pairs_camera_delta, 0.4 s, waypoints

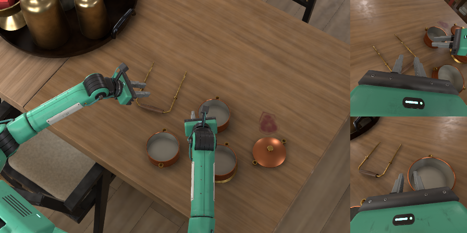R 86 -8 2132, -4 -46 89, 100 -9 0, 28. L -111 -96 2097, 73 2 68, 40 80 -45, 30. Camera 2714, -4 -47 -88

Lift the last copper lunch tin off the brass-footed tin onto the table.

R: position x=+6 y=-25 z=-78 | L: position x=+0 y=+0 z=+0 rotation rx=+0.0 ry=+0.0 rz=+0.0
